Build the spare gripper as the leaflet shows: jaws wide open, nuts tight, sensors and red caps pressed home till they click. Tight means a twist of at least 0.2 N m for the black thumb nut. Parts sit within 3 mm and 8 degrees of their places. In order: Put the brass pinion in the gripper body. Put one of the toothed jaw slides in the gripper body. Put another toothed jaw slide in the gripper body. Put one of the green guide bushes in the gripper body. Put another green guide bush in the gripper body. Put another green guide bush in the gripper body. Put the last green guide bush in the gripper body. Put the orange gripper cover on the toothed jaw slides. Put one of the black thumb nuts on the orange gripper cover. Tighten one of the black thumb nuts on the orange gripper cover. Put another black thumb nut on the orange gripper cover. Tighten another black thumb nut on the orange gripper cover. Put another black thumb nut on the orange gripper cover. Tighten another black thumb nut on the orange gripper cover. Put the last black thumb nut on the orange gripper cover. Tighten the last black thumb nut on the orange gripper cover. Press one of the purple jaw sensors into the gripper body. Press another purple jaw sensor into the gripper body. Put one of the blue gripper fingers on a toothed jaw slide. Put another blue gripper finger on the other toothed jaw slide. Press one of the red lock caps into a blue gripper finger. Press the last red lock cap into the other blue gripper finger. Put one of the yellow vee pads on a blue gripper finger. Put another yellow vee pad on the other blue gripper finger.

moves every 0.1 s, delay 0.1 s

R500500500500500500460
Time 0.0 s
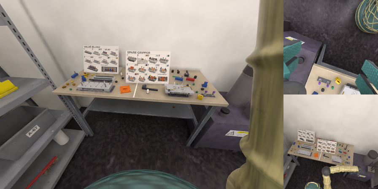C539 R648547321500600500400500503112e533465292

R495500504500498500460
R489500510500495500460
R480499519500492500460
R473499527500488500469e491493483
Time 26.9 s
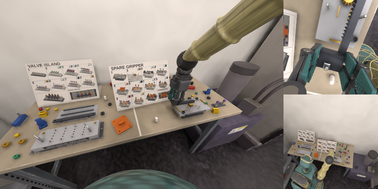C539 R552595354499600500521500402048e575456269

R517514500500499498500e504505509
R506510501e498503508
R501504500e497501504
Re497500501
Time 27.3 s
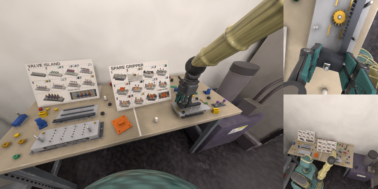C539 R562601354500600500523500403048e580458272

hold
hold
hold
hold
R499503500
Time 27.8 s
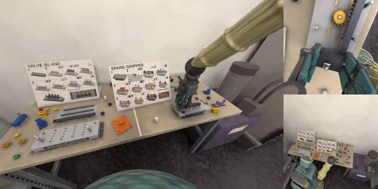C539 R562602354500600500523500403048e580458272

R499507500
R500508500
R500505499
R499504499
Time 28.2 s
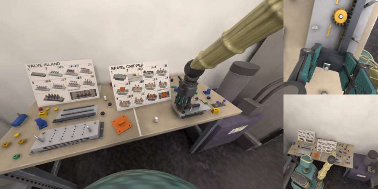C539 R562605354500600500523500403048e580459275

R499503499
R499501500
hold
hold
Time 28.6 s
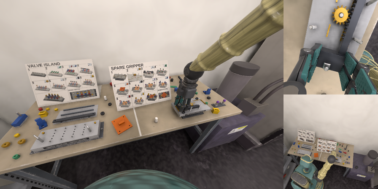C539 R561606354500600500523500403048e579459276

R500500500500500500510
R500500500500500500507
hold
hold
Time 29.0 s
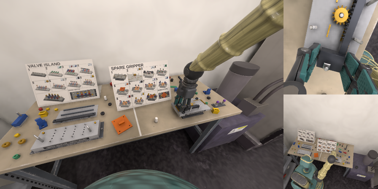C539 R562607354500600500523500403058e580459276

hold
hold
R499489499
R500478502500501500500
R506476515500508500500
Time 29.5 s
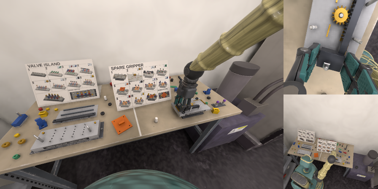C539 R561605354500600500523500403055e580459274

R513481531500516500507
R517492543500521500500e486505522
R519499548500524500500
R519502548500525500500
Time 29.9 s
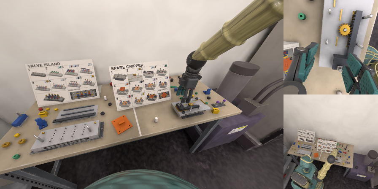C539 R567597366499600500502500400062e577459277

R520504548500525499500
R520504549500525499500
R518504549501525499500
R519504548501525499500
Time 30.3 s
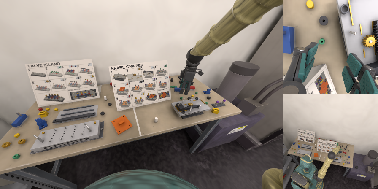C539 R576598387499600499464499407062e572466294

R519504548501525500500
R520504549501525500500e488525537
R520504549501525499500
R519504549501524499500
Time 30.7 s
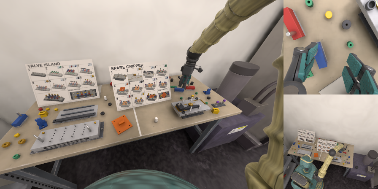C539 R585600409499600499431499427062e567476310

R519504549501525499500
R520504548501525500500
R519504548501525500500
R518504545501523499500
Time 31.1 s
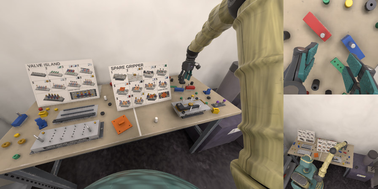C539 R594601430499600499409499458062e565490326

R516504540501520499500
R512503529501515500500
R508501518501510500500
R503500508
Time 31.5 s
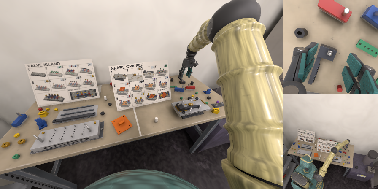C539 R601602447500600499401499487062e567505339

hold
hold
hold
R500499500
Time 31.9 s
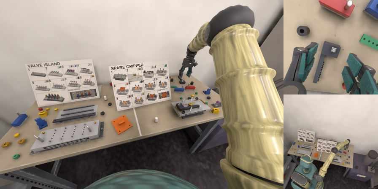C539 R602603449500600500400500491062e567508340

hold
R500501500
R500507500500501500500
R499515500
R499523500
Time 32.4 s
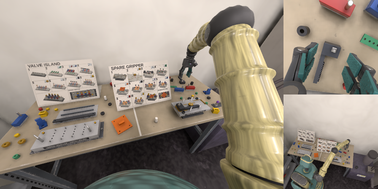C539 R602604449500600500400500492062e567508341

R500526500
R500524499
R500518500
R500512500
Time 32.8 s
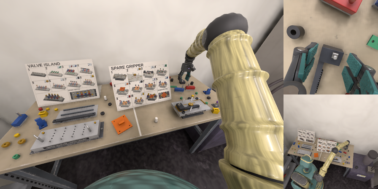C539 R602614449500600500400500492062e567512343

R500508500e495504503
Re495502502
hold
R499499499
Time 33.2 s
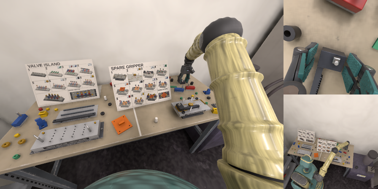C539 R602619449500600500400500492062e567514344

R499499499500500499460
R499500500500500499460
R499500500500500500460
R500500500500500500490
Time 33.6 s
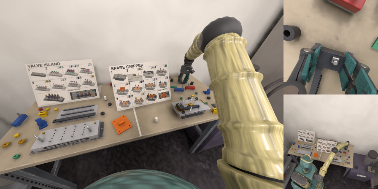C539 R602619449501600500400501492048e566514344

R500500500500500500490
R500500500500500500490
hold
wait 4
R500488500
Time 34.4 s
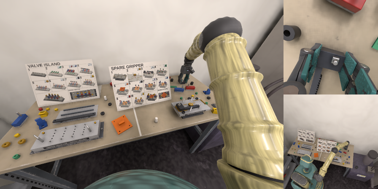C539 R602619449500600500400500492048e566514344

R500475500
R500459500
R499449497500499500500
R499451487500493500500
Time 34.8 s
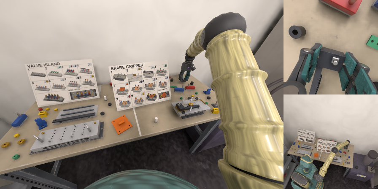C539 R602610449500600500400500492048e566510342

R500461474501485500500
R500476460501476500500
R500487450500471500500
R499493446500469500500
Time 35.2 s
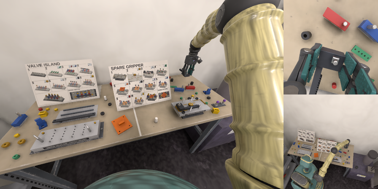C539 R602594439500600500405500470048e567495331

R499493446500468500500
R500493446499468500500e519467457
R501493445499468500500e522471456
R501494445500468500500e526473454
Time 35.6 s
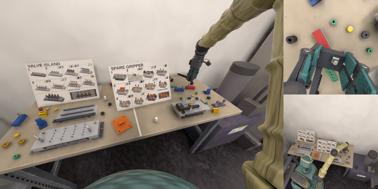C539 R601592415500600500430500429048e575478312

R501494445500468501500e529476453
R500493446500468501500
R500494446500468500500
R501496446499469500500
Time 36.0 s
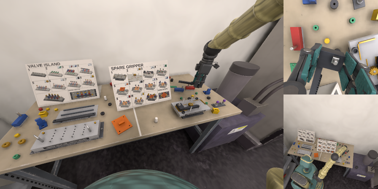C539 R601590391500600501472501404048e586467291

R501499449499471501500
R500510461500477501500
R500520475500485500500
R499525487499492500500
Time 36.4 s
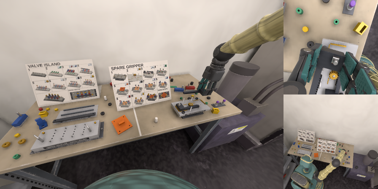C539 R601592370500600501515501401048e598464273

R499522495499497501500
R500513498
R500504499
R499498499500500500500
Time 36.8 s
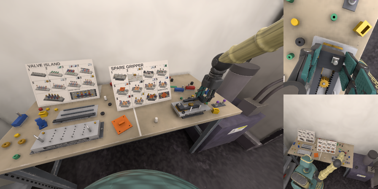C539 R601601366500600500522500403048e602466274

R499497500
hold
R499499500
hold
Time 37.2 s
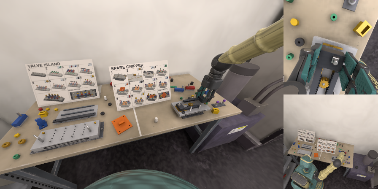C539 R601601366500600500522500403048e602466275

hold
hold
R500498500
hold
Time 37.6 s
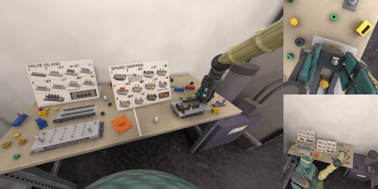C539 R601602366500600500522500403048e601466275

R500503500
R499507500
R499508500500500501500
R499506499
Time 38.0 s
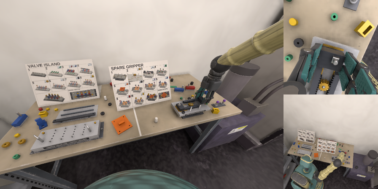C539 R601604367500600500522500403048e602466276

R500504499
R500502500
R500501500
hold
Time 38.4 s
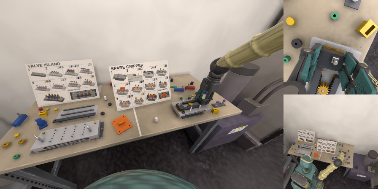C539 R601606366499600500522500403048e603467278

hold
R500500500500500500510
R500500500500500500507
hold
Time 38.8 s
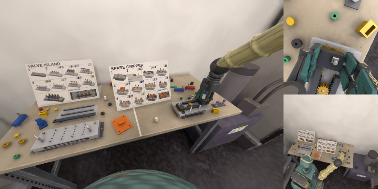C539 R601607367499600500522500403056e603467278

hold
hold
hold
R499489500
R498478501500501500500
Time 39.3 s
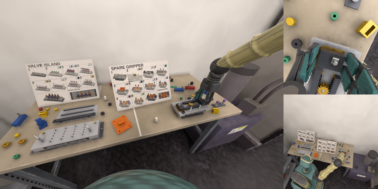C539 R601606366499600500522500403055e603468278

R492472507500510500500
R485474516500520500475
R478487526499530499500e454493522
R474502531499537500500e445498536
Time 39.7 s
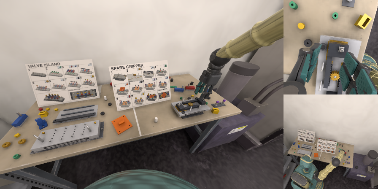C539 R597595372499600500501500400041e596464276

R471510534500540500500e444504540
R472512533500540500500e446508538
R473512532500540500500
R474512531501537500500
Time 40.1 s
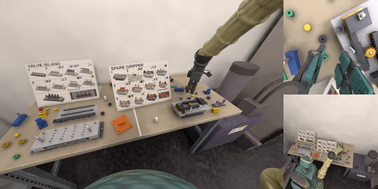C539 R585599386500600499444499417030e572465293

R479509524501528500500
R486506515501519500500
R494502506501509500500
hold
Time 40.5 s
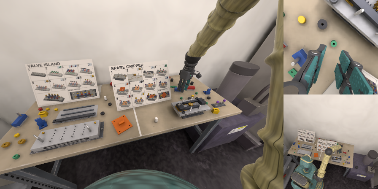C539 R577603396500600500417500445030e556470304

R500499500
R500500500500500500500
hold
R501500500
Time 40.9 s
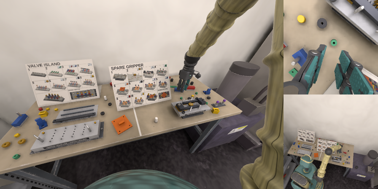C539 R577603396500600500416500445030e555470304

hold
hold
R500500499
hold
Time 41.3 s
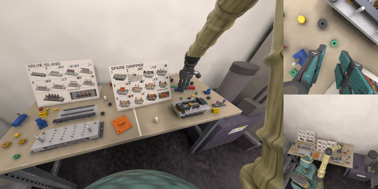C539 R578603396500600500416500445030e555470304

hold
hold
R500508499
R499518498
R499526498
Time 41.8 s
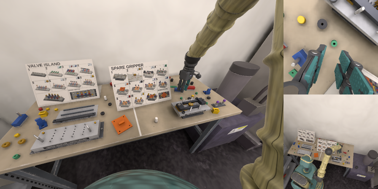C539 R578604395500600500416500445030e556471305

R499529498
R499526498
R499521499
R499514500
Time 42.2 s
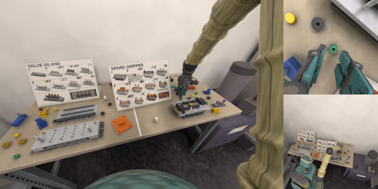C539 R577616395500600500416500445030e557475311

R499509500
hold
R500501500
R500500500500500500470
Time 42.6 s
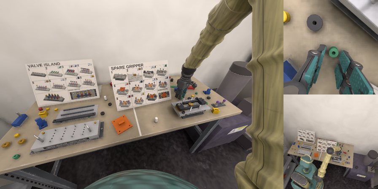C539 R577621395500600500416500445030e557477313

hold
hold
hold
hold
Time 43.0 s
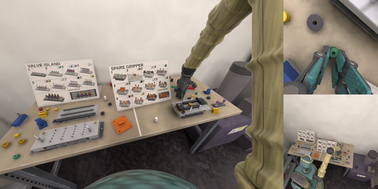C539 R577621395500600500416500445016e557477313

hold
hold
hold
R499499500
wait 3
R500490500
R499479500e495491489
R499468499e494487483
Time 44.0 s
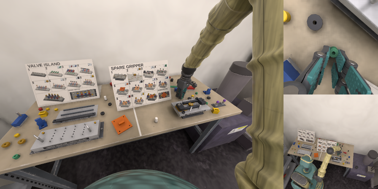C539 R577619395500600500416500445016e557476312

R500460499500501500500e495485478
R502456495500503500500e495483475
R505456490500505500500e494482473
R510464480500510500500e492483471
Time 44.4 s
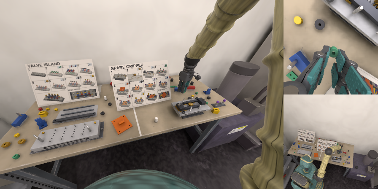C539 R577603394500600500415500447016e554469303

R514476470499516500500e491485472
R517491466499518500500e491488477
R516504467499518500500e492492485
R511513478499512500500e495498496
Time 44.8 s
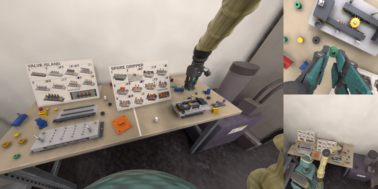C539 R583591382500600501406500466016e551463291

R505514490500506500500
R502511497
R500505499
hold
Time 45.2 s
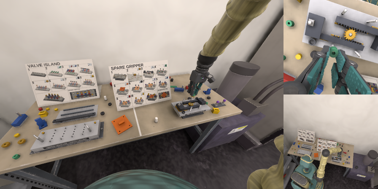C539 R586597376500600500403500478016e550462290

hold
hold
R500504500
R500509501
